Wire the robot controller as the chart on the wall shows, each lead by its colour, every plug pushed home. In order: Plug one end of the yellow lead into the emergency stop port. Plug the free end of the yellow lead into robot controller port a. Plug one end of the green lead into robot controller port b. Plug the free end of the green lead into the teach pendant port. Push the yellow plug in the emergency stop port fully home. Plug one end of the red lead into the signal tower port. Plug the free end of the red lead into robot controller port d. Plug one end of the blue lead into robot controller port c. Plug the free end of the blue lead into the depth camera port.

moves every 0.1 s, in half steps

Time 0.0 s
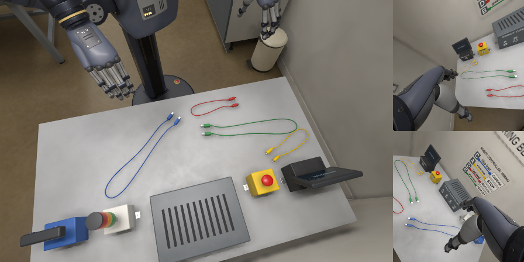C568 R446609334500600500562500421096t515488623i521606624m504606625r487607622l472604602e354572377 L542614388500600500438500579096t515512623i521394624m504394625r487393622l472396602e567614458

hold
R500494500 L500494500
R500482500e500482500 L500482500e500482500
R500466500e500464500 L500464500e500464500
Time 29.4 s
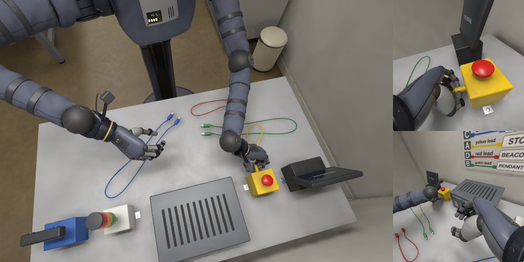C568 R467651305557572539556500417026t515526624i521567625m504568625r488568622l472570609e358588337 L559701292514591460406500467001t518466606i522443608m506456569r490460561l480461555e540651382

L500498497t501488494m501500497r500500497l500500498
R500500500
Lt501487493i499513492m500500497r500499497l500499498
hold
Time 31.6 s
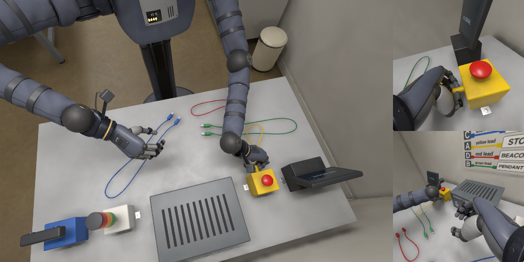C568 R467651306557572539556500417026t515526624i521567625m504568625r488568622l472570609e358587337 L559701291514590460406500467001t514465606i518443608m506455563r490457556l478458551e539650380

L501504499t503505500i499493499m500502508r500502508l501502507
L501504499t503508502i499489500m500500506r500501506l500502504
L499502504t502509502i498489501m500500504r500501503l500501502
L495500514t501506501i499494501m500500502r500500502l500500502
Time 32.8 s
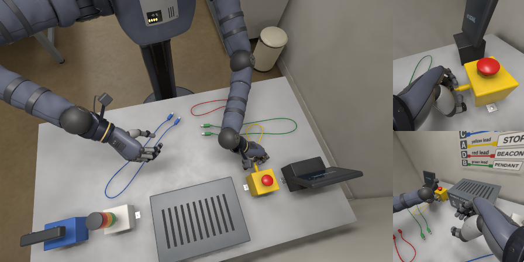C568 R463654303559572536551500414026t515526624i521567625m504568625r488568622l472570609e357588338 L558701294514591460406500467015t517474606i517432608m506457574r490459566l478460559e542653384

R424554472501530499500
R426554474500532500500 L496496502
R429556474500532500500 L497484509
R431556473499532501500e513470498 L499470518
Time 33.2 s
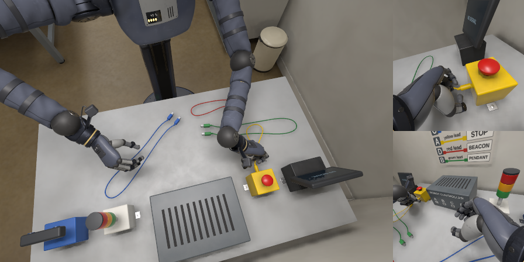C568 R447666297567571521530500405026t515526624i521567625m504568625r488568622l472570609e354584342 L557699296514591460406500467015t517474606i517432608m506457574r490459566l478460559e543653385

R434562476499530501500e508494494 L499460530501496501500
R439560478499524501500e504512493 L501462537501492501500
R460540487500514500500e498514496 L518490548504486501500
R486516498 L535526553506480503500
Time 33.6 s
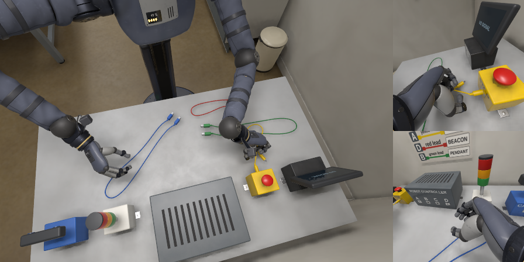C568 R437676293569571511516500401026t515526624i521567625m504568625r488568622l472570609e354586341 L559694304516591463408500460015t517474606i517432608m506457574r490459566l478460559e548655389

L544546547506480503500
L538550536506484503500
L522532518
R499500499
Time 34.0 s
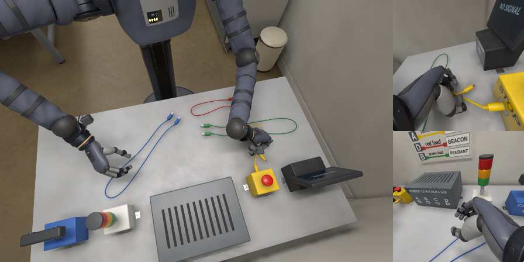C568 R437676293569572511516500401026t515526624i521567625m504568625r488568622l472570609e354585341 L566703311518593467413500452015t517474606i517432608m506457574r490459566l478460560e549658393

hold
hold
hold
L511514491500488500500
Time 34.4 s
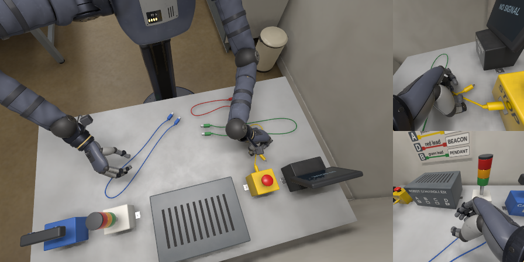C568 R437676293569572511516500401026t515526624i521567625m504568625r488568622l472570609e354586341 L566703311518593467413500451015t517474606i517432608m506457574r490459566l478460559e549658393

L519526480500478500500
L515528478500480500500
R499500499 L510526484500490500500
L508524491500496500500
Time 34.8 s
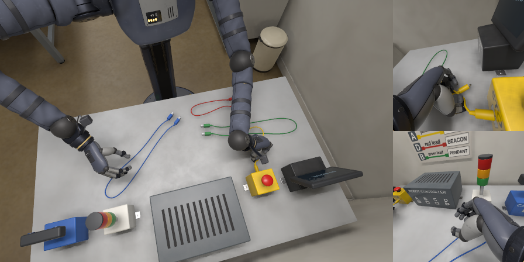C568 R437676293569572511516500401026t515526624i521567625m504568625r488568622l472570609e354585341 L569709306522593470419500441015t517474606i517432608m506457574r490459566l478460560e543655386

L508520494t500499501
L506512497
hold
hold
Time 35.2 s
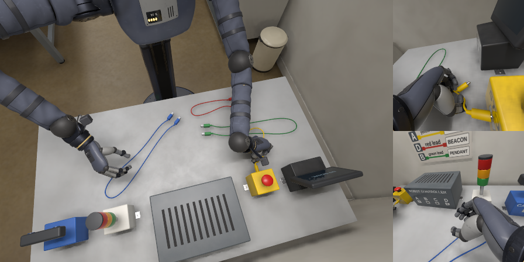C568 R437676293569572511516500401026t515526624i521567625m504568625r488568622l472570609e354585341 L569710306522593469419500441015t517474607i517432608m506457574r490459566l478460560e541654384

hold
hold
hold
Lt499498500
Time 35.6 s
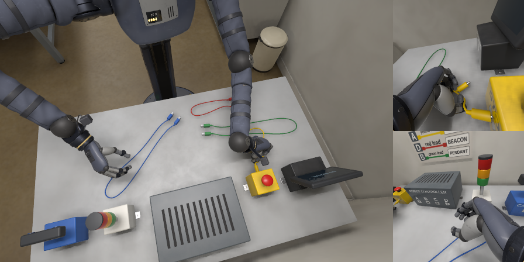C568 R437676293569572511516500401026t515526624i521567625m504568625r488568622l472570609e354586341 L569710306522593469419499441015t517474607i517432608m506457574r490459566l478460560e541654384

Lt500495500i500504500
Li500505500
hold
Lt500501499i501505500
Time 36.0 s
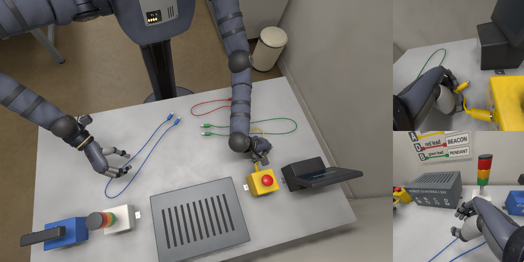C568 R437676293569572511516500401026t515526624i521567625m504568625r488568622l472570609e354586341 L569710306522593469419499441010t518472607i518437608m506457574r490459566l478460560e541654384

Li500505500
Li500505500
L503504503t499500500i500505500
Lt499497500i500502499
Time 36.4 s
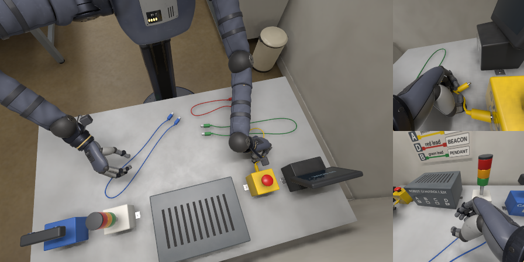C568 R437676293569572511516500401026t515526624i521567625m504568625r488568622l472570609e354586341 L569710306522593469419500441010t518474606i518442608m506457574r490459566l478460560e541654384

Lt500491498i501506497m500500497r500500497l501500498
Lt501487496i502509494
Lt501487495i502510494m500500497r500500497l501500497
Lt501488496i502509496m500500497r500500497
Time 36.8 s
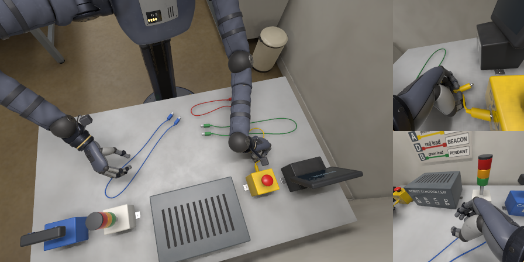C568 R437676293569572511516500401026t515526624i521567625m504568625r488568622l472570609e354586341 L569710306522593469419499441001t519467605i519446605m506457571r490460563l479460557e541654384

Lt500489496i502509496m500500497r500500497l500500498
Lt500489495m500500497r500500497l500500498
Lt500488494i500511494m500500497r500500497l500500498
Lt500487494m500500497l500499498
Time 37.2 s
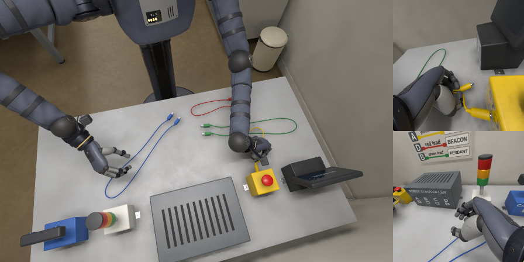C568 R437676293569572511516500401026t515526624i521567625m504568625r488568622l472570609e354586341 L569710305522593469419499441000t519466606i519447607m506456567r490460560l479460554e541654384

Lm500500497r500499497l500499498
Lt500487493i502512494m500500497l500499498
hold
L500504517t501489494m500499499r499499499l500499498
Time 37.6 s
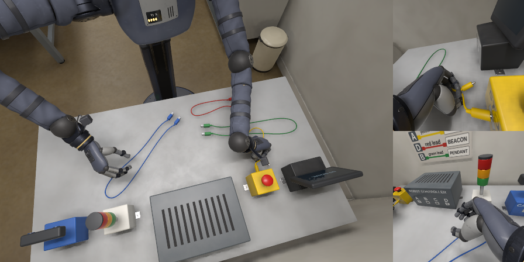C568 R437676293569572511516500401026t515526624i521567625m504568625r488568622l472570609e354586341 L569710306522593469419500441000t518463605i520452605m507456564r490459557l478459552e541654384

L497502533t501488494i502508495m500498499
L495498543t501488495i502509495r500499499
L497494550i502509495r500499499e534524543
L496476557t501487494i502509494r500499499
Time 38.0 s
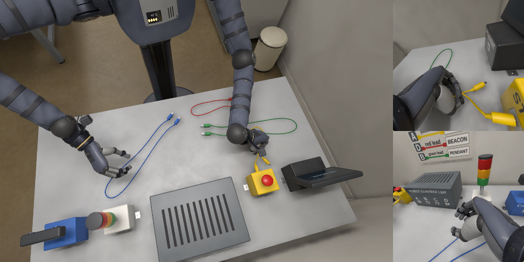C568 R437676293569572511516500401026t515526624i521567625m504568625r488568622l472570609e354586341 L568709315522593470420500441000t518462606i520452606m507455563r490458556l478458551e546659392

L491460553i502510493
L492468534t501487493
hold
hold
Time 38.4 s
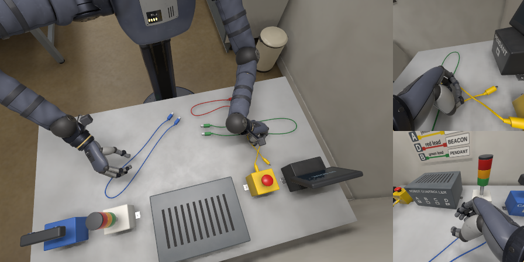C568 R437676293569572511516500401026t515526624i521567625m504568625r488568622l472570609e354586341 L566704321522593470420500441000t518461606i520452607m507455563r490457556l478458551e551661398

Li502509494
hold
hold
L506470494t501489494i502507495m500501501r500500501l500500501
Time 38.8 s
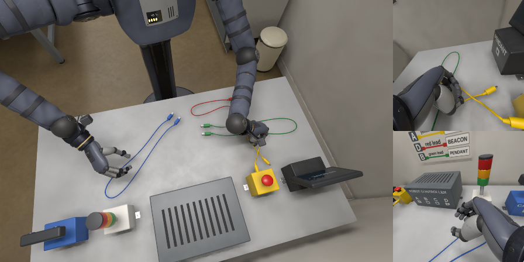C568 R437676293569572511516500401026t515526624i521567625m504568625r488568622l472570609e354586341 L567703320522593470420500441000t518461606i520451607m507455563r490457556l478458551e551661398

L510444484500498500500t500497497i500498498m500501505r500502503l500500503
L512450464504492504500t500507501i499487501m500501508r500502505l501502507
L510478449507486510500t500511501i498484501m500501509r500502508l501502505
L507502443507482513500l500501503
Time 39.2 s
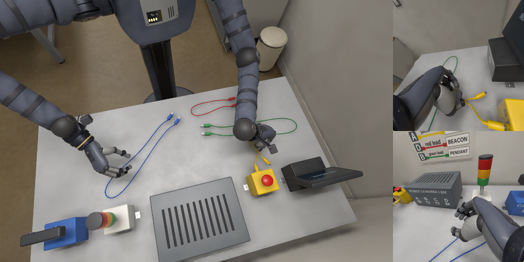C568 R437676293569572511516500401026t515526624i521567625m504568625r488568622l472570609e354586341 L569695312520595474424498435006t518468606i518438607m507456572r490460563l479460557e549655389

L507518446507482513500m500500504r500500504l500500502
L509526456506486508500r500500502
L512530467503494506500
L512526481l500500501
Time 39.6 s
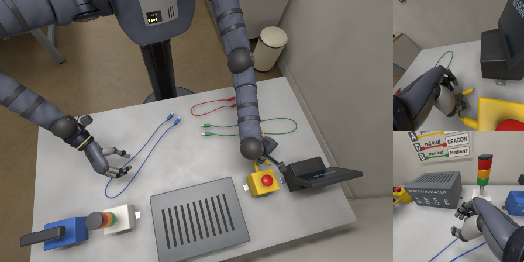C568 R437676293569572511516500401026t515526624i521567625m504568625r488568622l472570609e354585341 L571701304516597480430497429011t518471607i518434607m507456574r490460566l478460558e538642375

hold
L504502498
Ll501501501
hold
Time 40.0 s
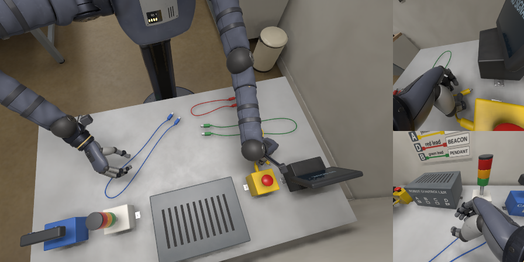C568 R437676293569572511516500401026t515526624i521567625m504568625r488568622l472570609e354586341 L572702303516597479430496429011t518471607i518434607m507456574r490460566l479461559e536640373

L500510497500498500500
L504518496500494500500
L504514496e458448469
Le478474488
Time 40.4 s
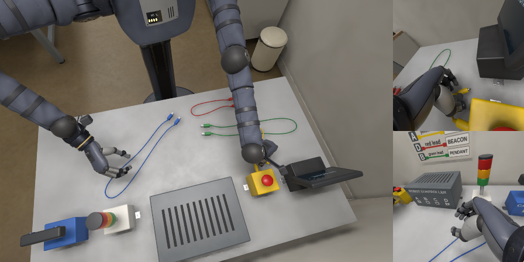C568 R437676293569572511516500401026t515526624i521567625m504568625r488568622l472570609e354586341 L572704302516597480431496427011t518472607i518434607m507456574r490460566l479461560e530633368

L501500501
hold
hold
hold
